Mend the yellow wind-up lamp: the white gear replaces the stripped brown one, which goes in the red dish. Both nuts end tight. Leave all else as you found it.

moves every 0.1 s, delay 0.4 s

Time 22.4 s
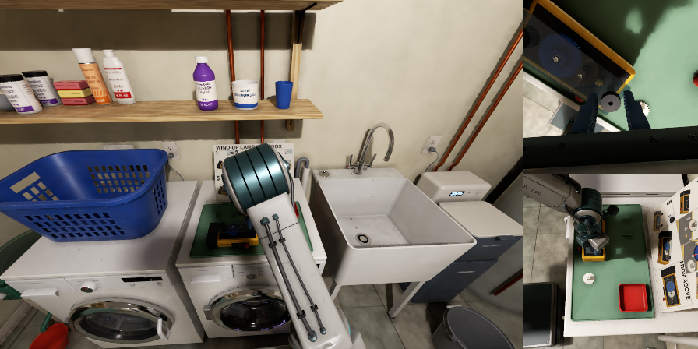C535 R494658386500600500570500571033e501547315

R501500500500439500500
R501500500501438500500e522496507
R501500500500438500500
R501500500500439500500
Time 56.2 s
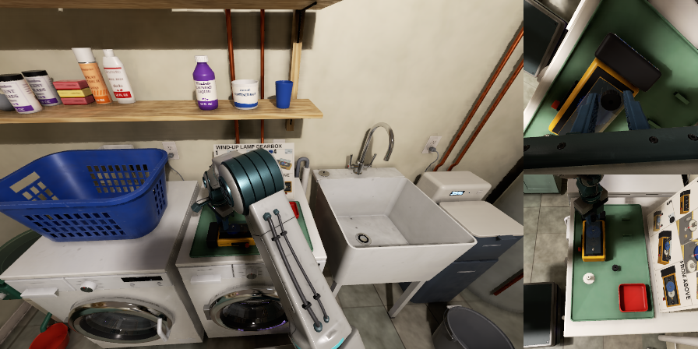C535 R463658385500600500438500579033e497551318

R500500500500537500500
R500500500500514500500
hold
hold
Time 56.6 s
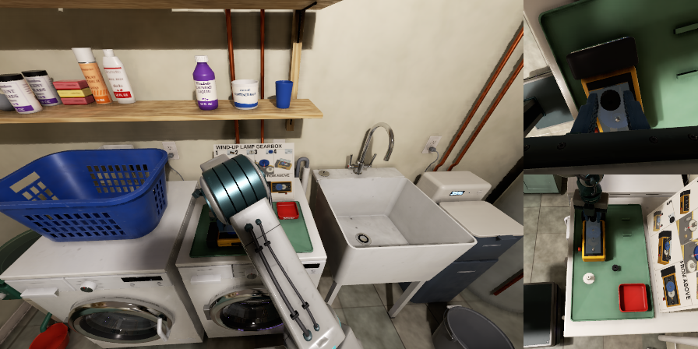C535 R464658385500600500523500597033e491553314

R500499500500491500481
R500499500500481500500
R501500500500463500500
R501500500500448500500
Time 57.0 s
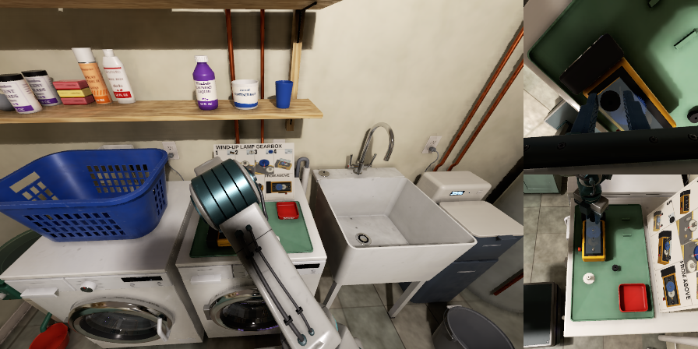C535 R463658385500600500553500585033e488553313

R501500500500440500500
R501500500500438500500
R501500500500438500500
R501500500501438500500
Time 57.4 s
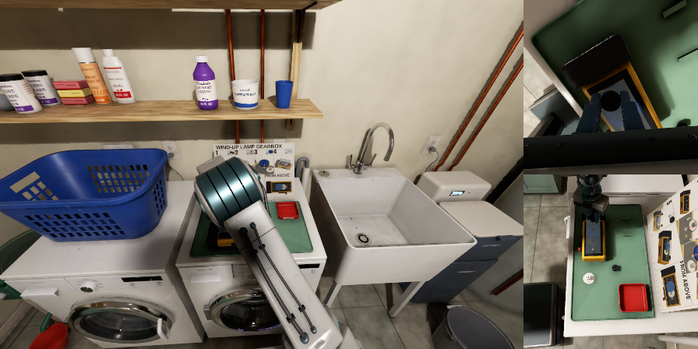C535 R463658385500600500518500598024e492552315

R501500500501438500500
R501500500500438500500
R501500500500439500500
R501500500500439500500
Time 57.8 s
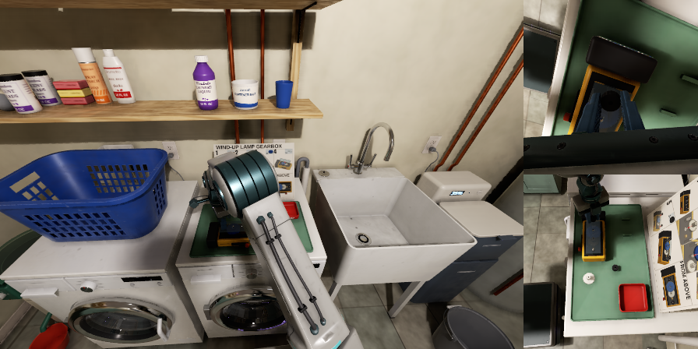C535 R463658384500600500434500575024e499551319

R501500500500438500500
R501500500500438500500e520502513
R501500500500438500500
R501501500500438500500
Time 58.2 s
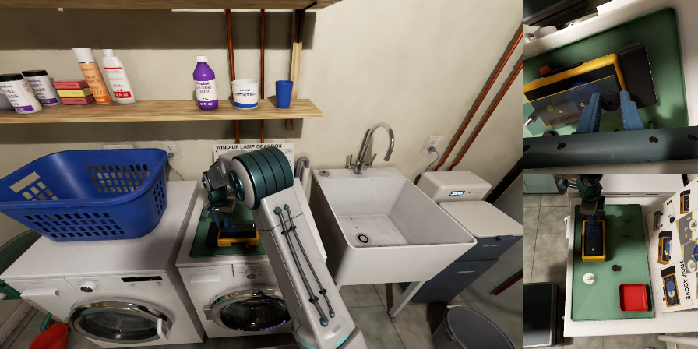C535 R463658384500600500400500507024e504551322

R502501500500438500500
R502501500500438500500
R502501500500438500500
R502501500500439500500
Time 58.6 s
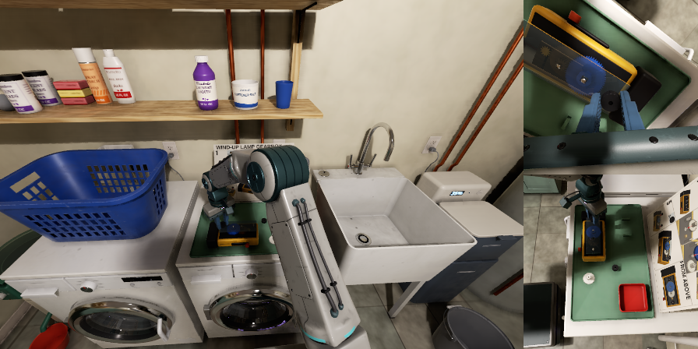C535 R463658384500600500441500419024e513552328

R502501500500439499500
R502501500500438499500
R502501500500438500500
R502501500500438500500
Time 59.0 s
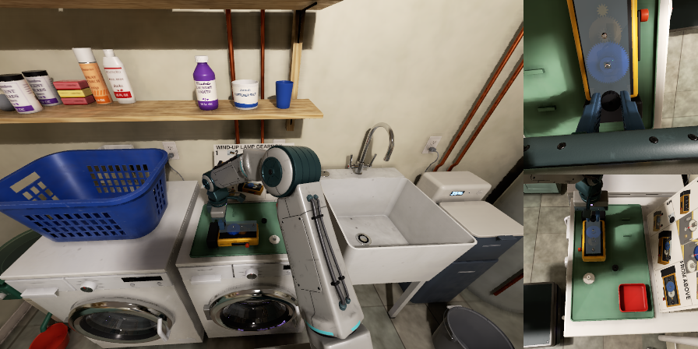C535 R463658385500600500527500404024e520555332

R502501500500438499500
R502501500500442499500
R502501500500463500500
hold
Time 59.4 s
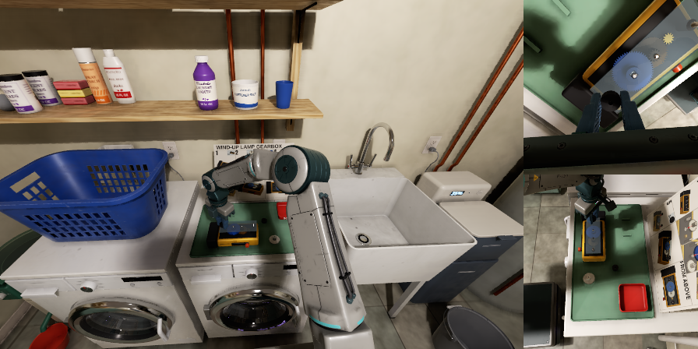C535 R463658385500600500587500450024e525557336

hold
hold
R501500500500500500500
hold
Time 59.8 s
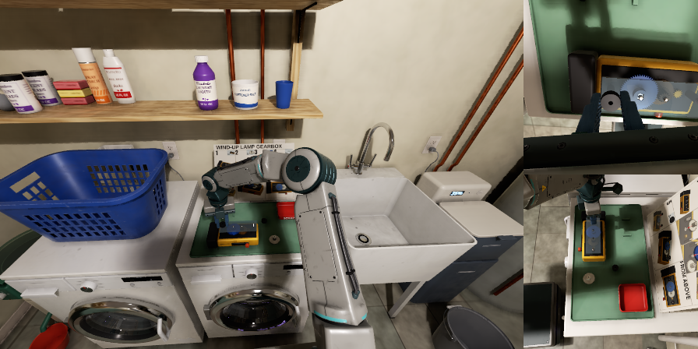C535 R463658384499600500597501524024e530561340

hold
hold
R500500500500500500500
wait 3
R501500500500510500515
R502501500500521499509
R501501500500537500500
R499501499500552500500
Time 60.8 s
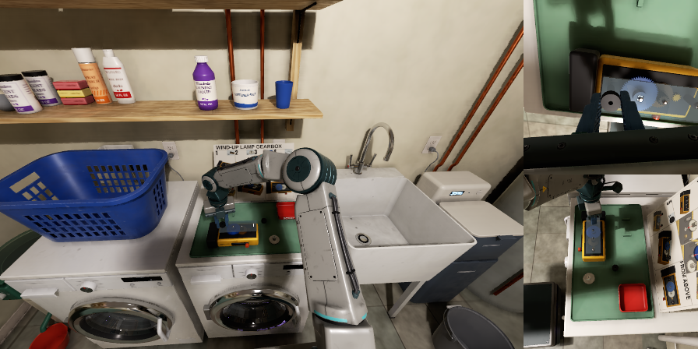C535 R463658384500600500596501527024e530561340

R500500499500560500500
R500499500500562500500
R500499500500562500500
R500499500500562500500
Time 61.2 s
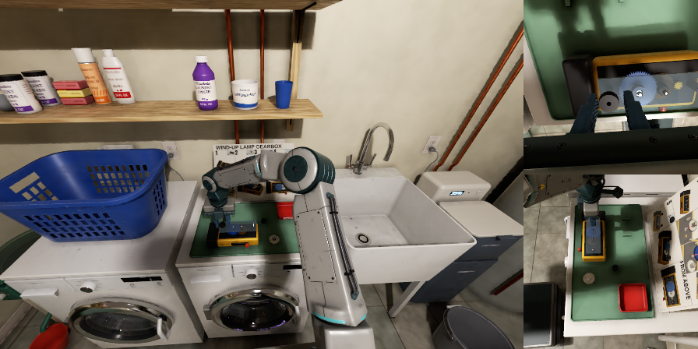C535 R463658385500600500600500498033e528560338

R500500500500562500500
R500500500500562500500
R500500500500561500500
R500499500500561500500
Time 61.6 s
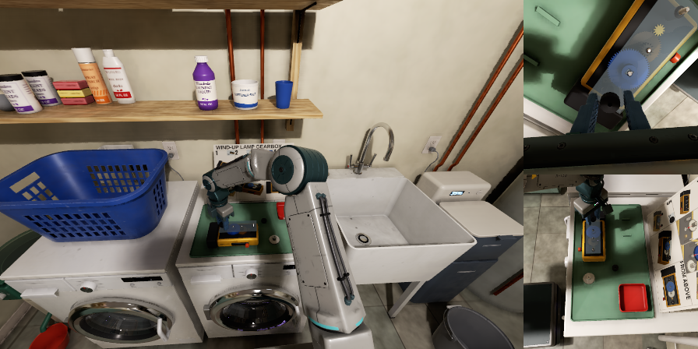C535 R463658385500600500562500421033e521555334

R500500500500562500500
R500500500500562500500
R500499500500562500500
R500499500500561500500
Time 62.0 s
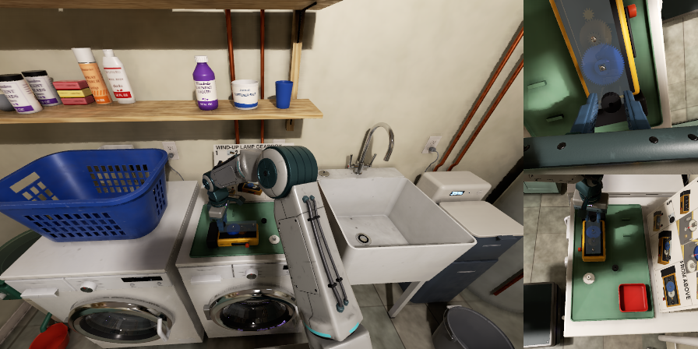C535 R463658385500600500477500403033e514553329

R500500500500561500500
R500500500500562500500
R500500500500562500500
R500500499500562500500
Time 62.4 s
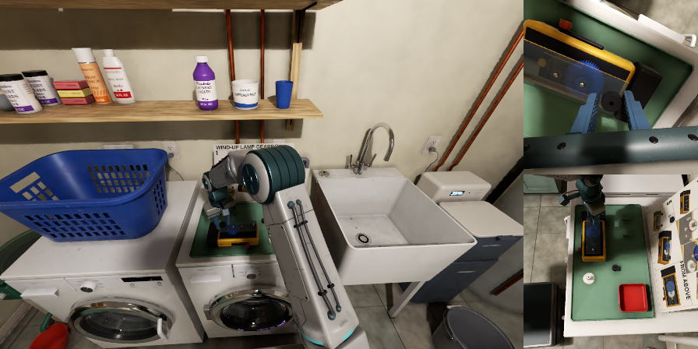C535 R463658385500600500409500458033e507551324

R500500499500561500500
R500500500500561500500
R500500500500562501500
R500500500500562501500
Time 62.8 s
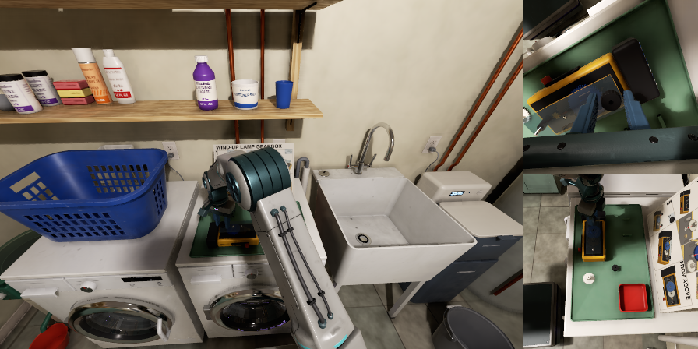C535 R463658385500600500416500554033e499551319

R500499500500562500500
R500500500499557500500
R500500500500537500500
hold
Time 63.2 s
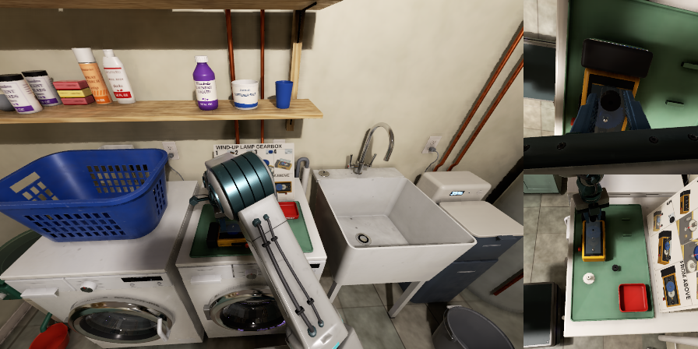C535 R463658384500600500490500599033e492552315

hold
hold
R500500500500492500481
R500500500500481500500
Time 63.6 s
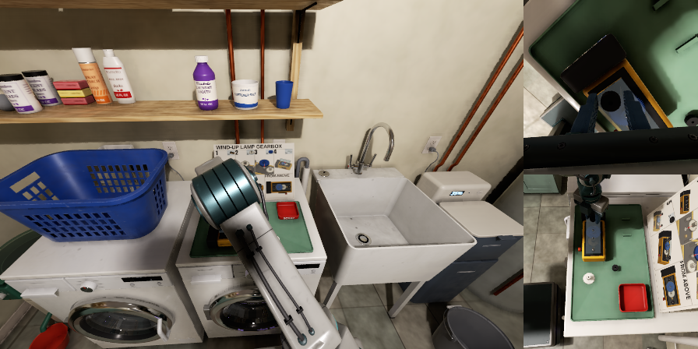C535 R463658384500600500553500585033e488553313

R500500500500463500500
R500500500500447500500
R501500500500440500500
R501500500501438500500
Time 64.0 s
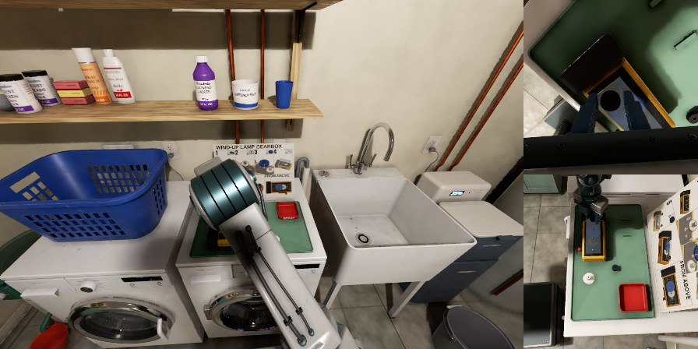C535 R463658384500600500547500588024e489553313

R501500500501438500500
R501500500500438500500
R501500500500438500500
R501500500501438500500
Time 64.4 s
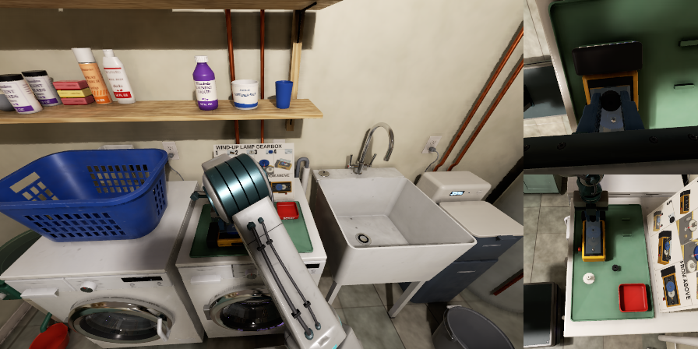C535 R463658384500600500485500599024e493552316

R501500500500439500500
R501500500500439500500
R501500500500438500500
R501500500500438500500e520502512
